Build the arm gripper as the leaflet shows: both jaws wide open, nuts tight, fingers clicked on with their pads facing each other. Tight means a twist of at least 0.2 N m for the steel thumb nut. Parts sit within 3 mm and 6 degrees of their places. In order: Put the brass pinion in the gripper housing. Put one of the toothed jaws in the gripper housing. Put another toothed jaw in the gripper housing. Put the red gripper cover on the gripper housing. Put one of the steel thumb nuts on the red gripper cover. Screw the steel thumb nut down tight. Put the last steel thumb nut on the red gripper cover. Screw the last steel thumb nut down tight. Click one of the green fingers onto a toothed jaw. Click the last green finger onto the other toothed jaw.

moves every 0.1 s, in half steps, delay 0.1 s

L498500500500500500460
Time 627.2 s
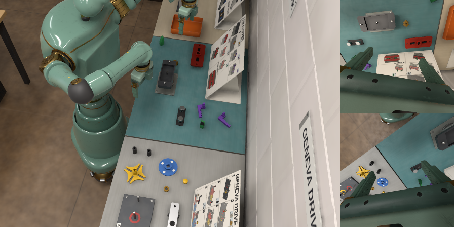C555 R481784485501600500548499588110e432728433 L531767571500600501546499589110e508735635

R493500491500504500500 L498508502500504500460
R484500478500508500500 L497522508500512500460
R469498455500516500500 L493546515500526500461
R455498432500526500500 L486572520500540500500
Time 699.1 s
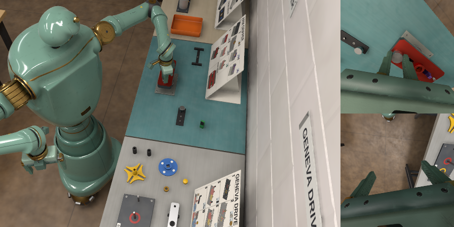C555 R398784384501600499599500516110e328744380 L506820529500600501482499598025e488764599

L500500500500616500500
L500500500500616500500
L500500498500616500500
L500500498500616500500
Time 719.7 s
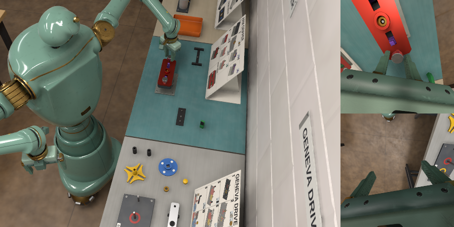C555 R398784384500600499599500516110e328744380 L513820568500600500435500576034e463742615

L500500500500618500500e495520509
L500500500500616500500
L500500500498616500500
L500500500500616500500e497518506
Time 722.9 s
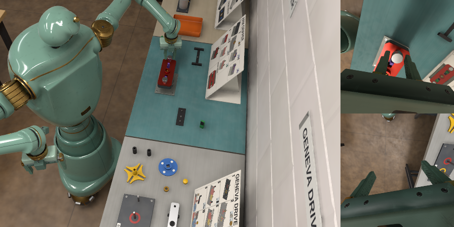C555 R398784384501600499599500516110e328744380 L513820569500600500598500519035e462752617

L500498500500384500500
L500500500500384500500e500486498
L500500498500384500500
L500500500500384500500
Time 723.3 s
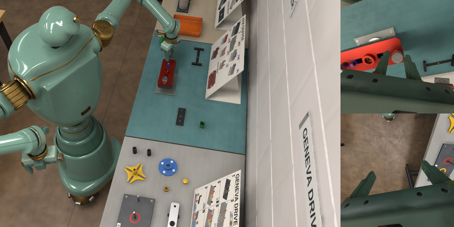C555 R398784384500600499599500516110e328744380 L513820569500600500551500586035e462749617

L498500500500384500500e500484498
L498498500498386500500
L498498500498384500500
L500500500500384500500e502484496
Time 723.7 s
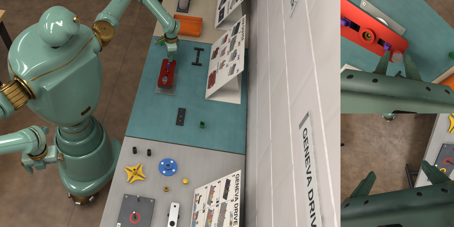C555 R398784384501600499599500516110e328744380 L513820568500600500471500596035e462745616

L500500500500392500500
L498498500500432500500
L498498500500472500500
hold
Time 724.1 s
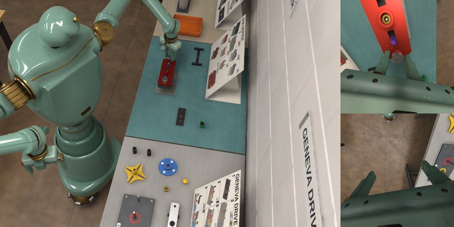C555 R398784384500600499599500516110e328744380 L513820568500600500420500561035e463742615

hold
L500500500500548500465e498512504
L500500500500594500500
L502500500500616500500e499522506
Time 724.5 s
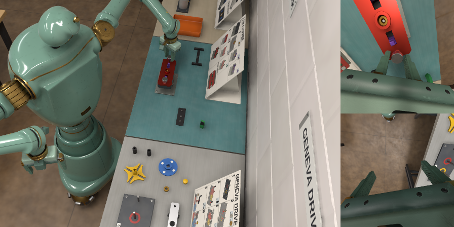C555 R398784384501600499599500516110e328744380 L513820568500600500435500576025e463743615

L502500500500616500500
L502500500500616500500
L502500500500616500500e500522504
L502500500500616500500
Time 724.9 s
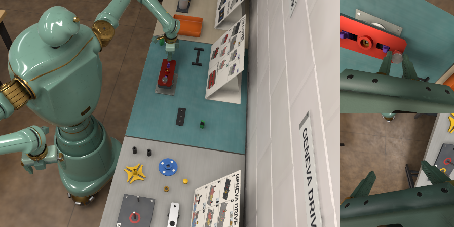C555 R398784384501600499599500516110e328744380 L512820568500600500512500599025e462746616

L502500498498618500500
L502500498498616500500
L502498498498616500500e500516502
L502498498498616500500
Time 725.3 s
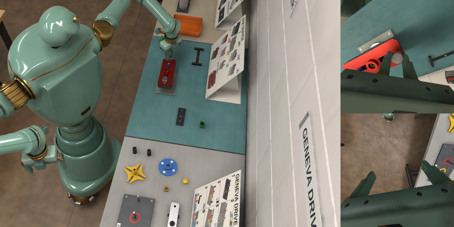C555 R398784384501600499599500516110e328744380 L513820569500600501582500557025e462749617

L502500498498616500500e498520504
L502500498498614498500
L500500498500616500500
L500500498500616500500e498518502
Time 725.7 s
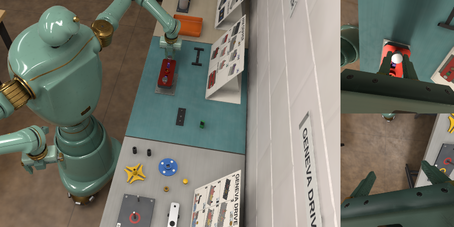C555 R398784384501600499599500516110e328744380 L513820569500600500597500477025e462753617

L500500498500618500500
L500500498498616500500
L500500498498616500500e494516505
L498500498498616500500
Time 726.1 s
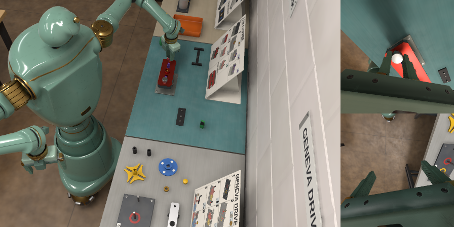C555 R398784384501600499599500516110e328744380 L514820569500600500548500412025e462756617

L498498500500616500500
L498500500500616500500e496516502
L498500500500600500500
L498500500500524500500
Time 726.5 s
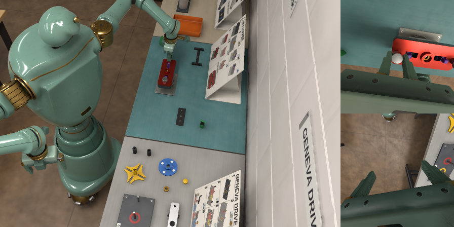C555 R398784384501600499599500516110e328744380 L514820568500600500468500405025e461759618

L498500500500438500515e500494500
L498500500500392500510
L498500500500382500500
L498500502500382500500e500486500
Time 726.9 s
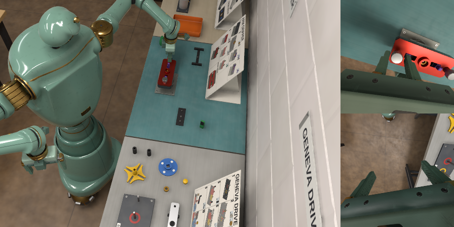C555 R398784384500600499599500516110e328744380 L514821568500600500508500400035e461758618

L500500500500384500500
L500498500500384500500
L498498500500384500500e502488498
L498498500500384500500
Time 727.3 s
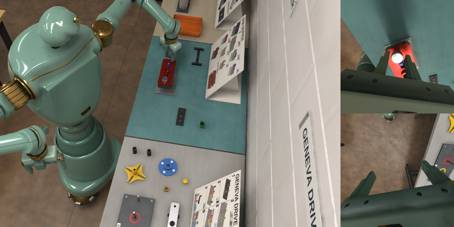C555 R398784384501600499599500516110e328744380 L514820569500600500580500440035e462755617

L500498500500384500500
L500500500500384500500e502486498
L500500500500384500500
L500500500500384500500e502490498
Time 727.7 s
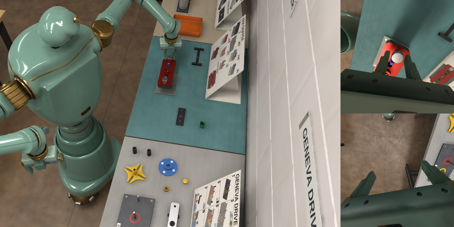C555 R398784384500600499599500516110e328744380 L513820569500600500598500519035e462752617

L500500500500384500500
L500500500500386500500
L500498502500384500500e502484496
L500498500500384500500
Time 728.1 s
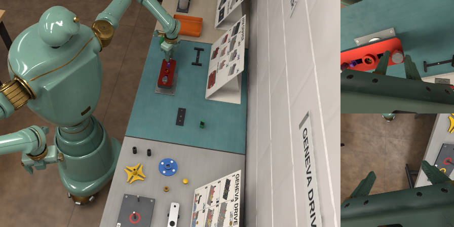C555 R398784384501600499599500516110e328744380 L513821569500600501552500586035e462749616

L500498500500384500500e500486498
L500500500500384500500
L500500500500384498500e500486496
L500500500500384498500
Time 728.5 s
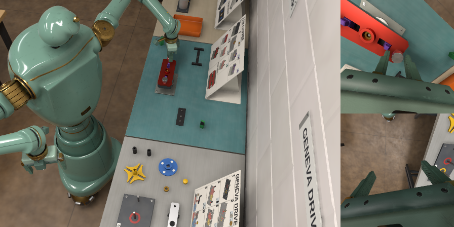C555 R398784384501600499599500516110e328744380 L513820568499600500470500595035e463745616

L498498500500386500500
L498498500498384500500e500480496
L498500500498400500500
L498500500500478500500
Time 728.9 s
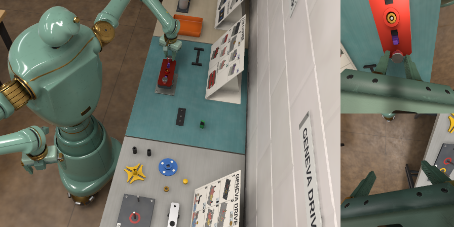C555 R398784384501600499599500516110e328744380 L513820568500600500410500543035e463741615

L500500500500562500465e498514504
L500500498500608500500
L500500500500616500500
L500500500500616500500e499520506
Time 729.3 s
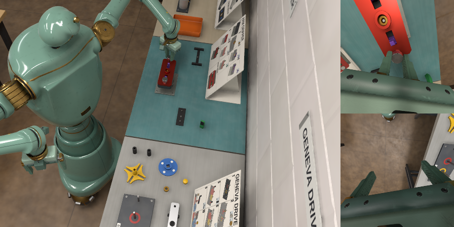C555 R398784384501600499599500516110e328744380 L513821568500600500435500576025e463743615

L500500500500616500500
L500500500500616500500
L500500500500616500500e498520504
L500500500500616500500
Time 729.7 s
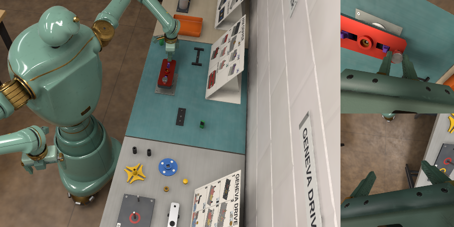C555 R398784384501600499599500516110e328744380 L513821568500600500512500599025e462746616

L500500500500616500500
L500498500500616500500e498516504
L500498500500618500500
L500498500500618500500
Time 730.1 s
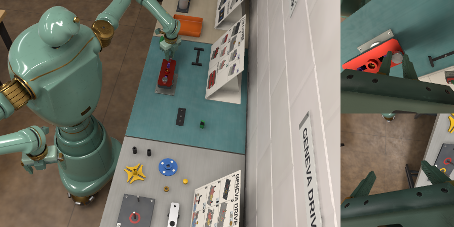C555 R398784384501600499599500516110e328744380 L513821569500600501582500557025e462750617

L500498500500616500500e500520502
L500498500500614500500
L500498500500616500500
L500498500500616500500e498514502
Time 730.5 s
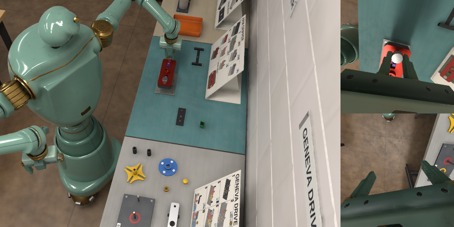C555 R398784384501600499599500516110e328744380 L513821569500600500597500477025e462753617

L500498500500616500500
L500498500500616500500
L500498500500618500500e498516502
L500498500500618500500
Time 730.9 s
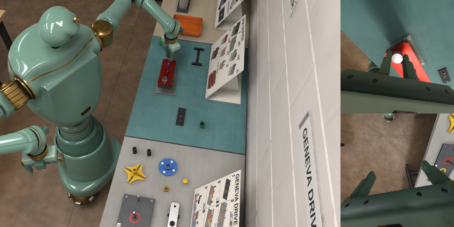C555 R398784384501600499599500516110e328744380 L514821569500600500548500412025e462756618

L500498500500616500500
L500498502500616500500e498516500
L500498502500606500500
L500498502500568500500
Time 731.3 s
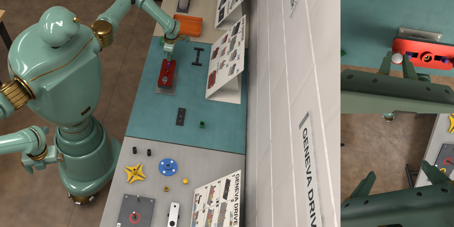C555 R398784384500600499599500516110e328744380 L514821568500600500467500406025e461759618

L502498502500528500500
hold
hold
L500500500500500500500
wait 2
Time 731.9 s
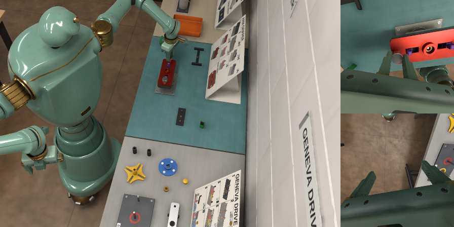C555 R398784384501600499599500516110e328744380 L514821568500600500447500415025e461760618

hold
L500500500500452500514
L500500500500404500510
L498498500500384498500e498486500
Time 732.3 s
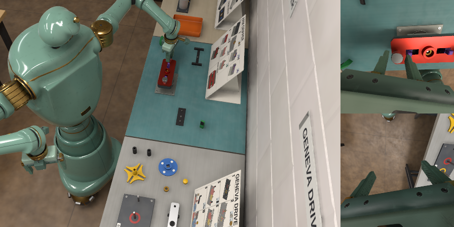C555 R398784384501600499599500516110e328744380 L514821568500600500467500405039e461759618

L498498500500384498500
L498498502500384500500e500492500
L500498502500384500500
L500500500500384500500
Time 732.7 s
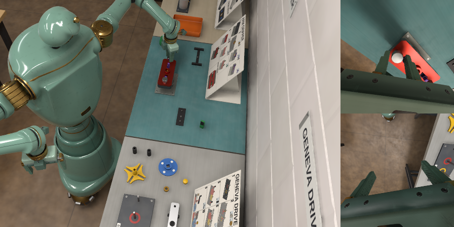C555 R398784384501600499599500516110e328744380 L514821569500600500548500413035e461756618

L500500500500384500500
L500500498500384500500e500488500
L500500500500384500500
L500500500500384500500
